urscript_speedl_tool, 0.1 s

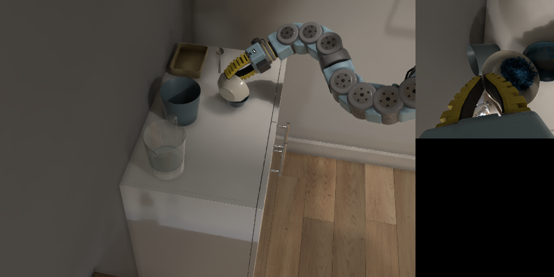R 65 1024 1196, -85 46 -26, 41 88 23, 1. Base. Camera 1158, 0 74 67, 100 0 0

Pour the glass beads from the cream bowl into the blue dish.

speedl(in_tool([0.010, 0.010, -0.014, 0.19, -0.04, 0.11]), a=5)
rq_move(255)
set_base([0.000, 0.000, 0.00])
